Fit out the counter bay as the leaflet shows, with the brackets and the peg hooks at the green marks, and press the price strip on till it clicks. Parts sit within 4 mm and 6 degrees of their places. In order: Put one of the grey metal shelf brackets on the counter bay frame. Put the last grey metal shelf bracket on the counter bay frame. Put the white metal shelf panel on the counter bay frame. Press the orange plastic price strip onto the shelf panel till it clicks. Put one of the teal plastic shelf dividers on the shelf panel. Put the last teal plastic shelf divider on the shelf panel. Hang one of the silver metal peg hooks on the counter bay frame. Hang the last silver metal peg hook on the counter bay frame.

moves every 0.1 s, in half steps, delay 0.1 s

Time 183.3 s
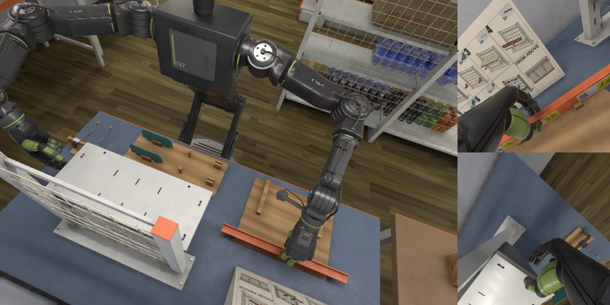C556 R396661339586539466462592510030t515524624i523569626m506569626r490540566l478540559e365612431 L568693289500600501535499594016t515469624i524438626m506437625r490460566l478461559e608623377

L500506504
hold
hold
L498498502
L498500504
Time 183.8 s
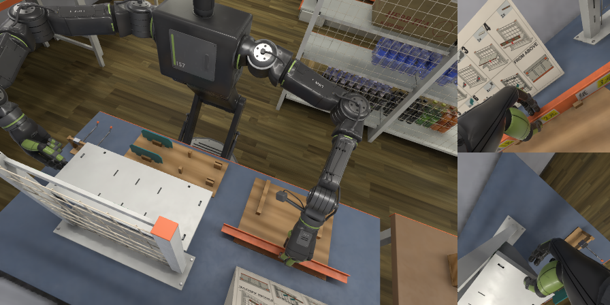C556 R396661339586539466462592510030t515524624i523569626m506569626r490540566l478540559e365612431 L567694289500600501535499594016t515469624i524438626m506437625r490460566l478461559e608624377

L500502506
L502502506
L500498502
hold
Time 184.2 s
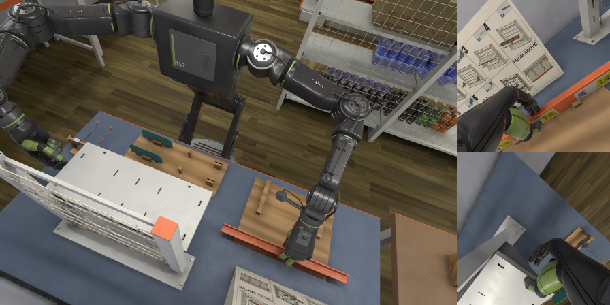C556 R396661339586539466462592510030t515524624i523569626m506569626r490540566l478540559e365612431 L567695289500600501535499594016t515469624i524437626m506437625r490460566l478461559e608624377

Li500500499
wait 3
Lt500499500m500501500
L500496502t500495500i500503501m500505500
hold
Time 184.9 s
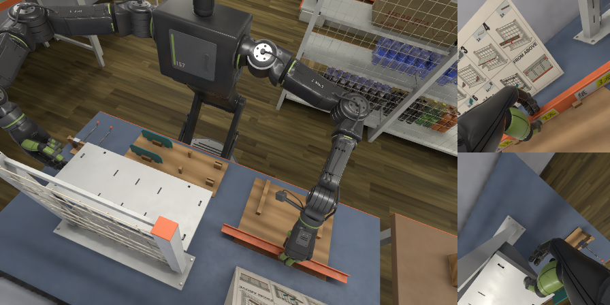C556 R396661339586539466462592510030t515524624i523569626m506569626r490540566l478540559e365612431 L567695289500600501535499594014t515467624i524438625m506439625r490460566l478461559e608624377

Lt500495500i500504500m500505500
Lt500496500i500507500m500505500
Lt500501500m500505500
Li500506500m500505500
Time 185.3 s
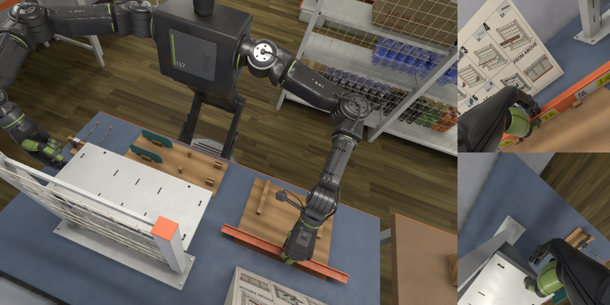C556 R396661339586539466462592510030t515524624i523569626m506569626r490540566l478540559e365612431 L568694289500600501535499594004t515464625i524444626m506445625r490460566l478461559e608624377

Lt500495499i499503499m500502499
Lt501485495i498506497m500505497r500500498l500500498
Lt502477492i498509496m499508495r500500497l501500497
Lt502477491i498509496m499509495
